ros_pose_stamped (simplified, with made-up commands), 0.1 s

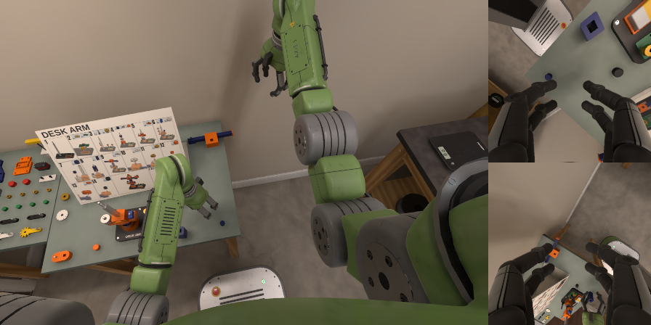R 653 -201 336, 14 9 -99, -84 -52 -16, 49, tips 19 -33 146, 18 32 147, -18 33 147, -18 -34 147. L 379 74 101, -3 -12 -99, 69 72 -11, 40, tips 18 28 147, 18 -28 147, -18 -28 147, -18 28 146. Base. Camera 98 -13 858, 48 -9 -87, -19 -98 0
right_pose: {position: {x: 0.6527, y: -0.2009, z: 0.3359}, orientation: {x: -0.872, y: 0.482, z: -0.039, w: 0.073}}
right_gripper: {position: 0.0492}
right_thumb: {thumb_x: 0.0187, thumb_y: -0.0328, thumb_z: 0.1464}
right_index: {index_x: 0.0184, index_y: 0.0324, index_z: 0.1466}
right_middle: {middle_x: -0.0184, middle_y: 0.0331, middle_z: 0.1469}
right_ring: {ring_x: -0.0184, ring_y: -0.0336, ring_z: 0.1465}
left_pose: {position: {x: 0.3789, y: 0.0743, z: 0.1012}, orientation: {x: 0.372, y: 0.926, z: -0.063, w: 0.010}}
left_gripper: {position: 0.0395}
left_thumb: {thumb_x: 0.0184, thumb_y: 0.0279, thumb_z: 0.1467}
left_index: {index_x: 0.0184, index_y: -0.0276, index_z: 0.1466}
left_middle: {middle_x: -0.0184, middle_y: -0.0282, middle_z: 0.1466}
left_ring: {ring_x: -0.0184, ring_y: 0.0283, ring_z: 0.1465}
base: {forward: 0.0000, left: 0.0000, turn_left: 0.000}

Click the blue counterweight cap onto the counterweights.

right_pose: {position: {x: 0.6531, y: -0.2008, z: 0.3357}, orientation: {x: -0.872, y: 0.482, z: -0.039, w: 0.073}}
right_gripper: {position: 0.0498}
right_index: {index_x: 0.0184, index_y: 0.0331, index_z: 0.1465}
right_middle: {middle_x: -0.0184, middle_y: 0.0334, middle_z: 0.1463}
right_ring: {ring_x: -0.0184, ring_y: -0.0333, ring_z: 0.1465}
left_pose: {position: {x: 0.3672, y: 0.0514, z: 0.0803}, orientation: {x: 0.253, y: 0.966, z: -0.050, w: 0.004}}
left_gripper: {position: 0.0394}
left_thumb: {thumb_x: 0.0184, thumb_y: 0.0280, thumb_z: 0.1466}
left_index: {index_x: 0.0184, index_y: -0.0277, index_z: 0.1465}
left_middle: {middle_x: -0.0184, middle_y: -0.0281, middle_z: 0.1468}
left_ring: {ring_x: -0.0184, ring_y: 0.0283, ring_z: 0.1464}
